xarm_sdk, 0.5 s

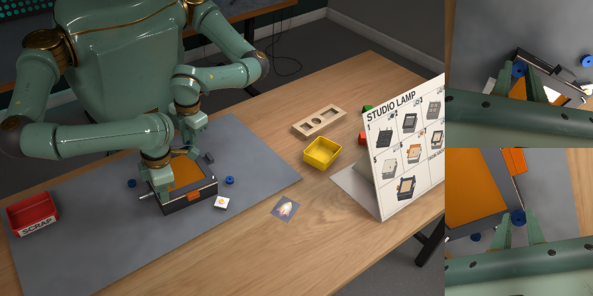R 535 -189 88, 0 0 -100, 95 -32 0, 22. L 423 -24 88, -1 -1 -100, 100 10 -1, 22. Base. Camera 1107 -466 828, -56 46 -69, 64 77 -1
right.set_servo_cartesian([534.9, -189.4, 88.3, 180.0, 0.1, 71.5])
right.set_gripper_position(172)
left.set_servo_cartesian([423.1, -24.5, 87.9, -179.3, 0.5, 95.6])
left.set_gripper_position(172)
base.move(0.0, 0.0, 0.0)

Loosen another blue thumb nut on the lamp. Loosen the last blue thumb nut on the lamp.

right.set_servo_cartesian([534.5, -189.0, 88.8, 180.0, 0.1, 139.8])
right.set_gripper_position(1)
left.set_servo_cartesian([422.5, -23.8, 88.4, -179.3, -0.4, 163.9])
left.set_gripper_position(1)
